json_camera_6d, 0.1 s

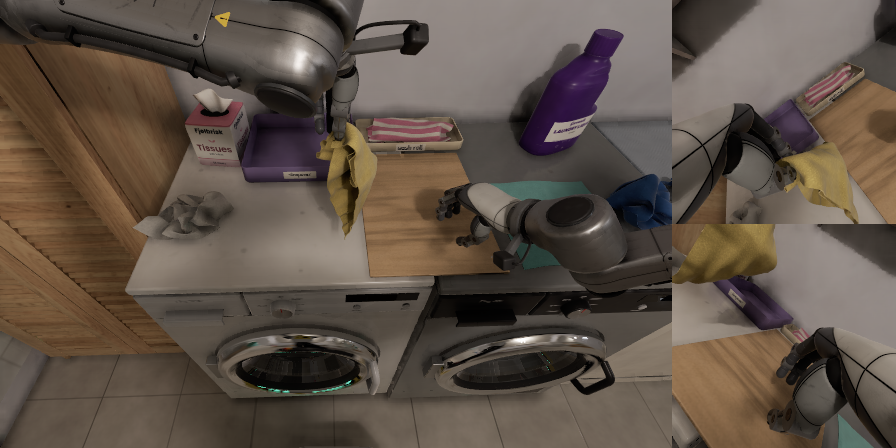R 225 6 626, -12 42 90, -38 -86 35, 41, tips 14 22 134, 25 79 135, 6 79 135, -11 80 132. L 3 -143 487, 0 65 76, 0 76 -65, 0, tips 18 -44 133, 25 -61 136, 6 -59 135, -11 -55 132. Base. Head 0 49. Camera 549, 0 -66 -75
{"right": {"position": [0.225, 0.006, 0.626], "rotation": [-0.918, 0.296, -0.263, -0.376, -0.860, 0.345], "gripper": 0.041, "thumb": [0.014, 0.022, 0.134], "index": [0.025, 0.079, 0.135], "middle": [0.006, 0.079, 0.135], "ring": [-0.011, 0.080, 0.132]}, "left": {"position": [0.003, -0.143, 0.487], "rotation": [1.000, -0.001, 0.000, 0.001, 0.758, -0.652], "gripper": 0.000, "thumb": [0.018, -0.044, 0.133], "index": [0.025, -0.061, 0.136], "middle": [0.006, -0.059, 0.135], "ring": [-0.011, -0.055, 0.132]}, "base": [0.000, 0.000, 0.000], "head": [0.000, 0.851]}

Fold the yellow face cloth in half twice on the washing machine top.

{"right": {"position": [0.228, 0.006, 0.626], "rotation": [-0.920, 0.297, -0.254, -0.374, -0.858, 0.351], "gripper": 0.041, "thumb": [0.014, 0.023, 0.134], "index": [0.025, 0.080, 0.135], "middle": [0.006, 0.079, 0.135], "ring": [-0.011, 0.079, 0.131]}, "left": {"position": [0.006, -0.142, 0.487], "rotation": [1.000, -0.003, -0.004, -0.001, 0.759, -0.652], "gripper": 0.000, "thumb": [0.019, -0.057, 0.128], "index": [0.023, -0.050, 0.131], "middle": [0.006, -0.056, 0.133], "ring": [-0.011, -0.055, 0.132]}, "base": [0.000, 0.000, 0.000], "head": [0.001, 0.852]}
